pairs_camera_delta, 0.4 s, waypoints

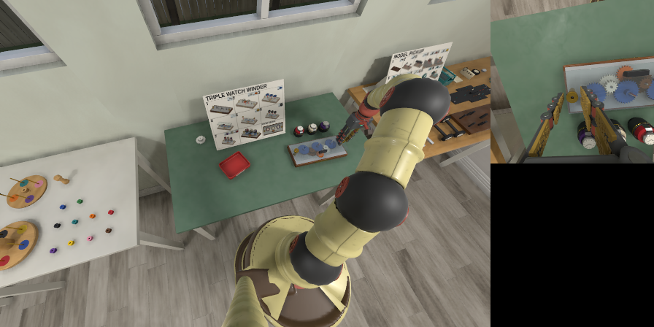R 531 -130 984, 1 47 89, -98 16 -8, 37. Base. Camera 887, 0 -47 -88

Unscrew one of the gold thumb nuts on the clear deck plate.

position x=+0 y=+0 z=+0 rotation rx=-0.1 ry=+13.9 rz=+26.2 | base forward=+0 left=+1 turn_left=+0.0
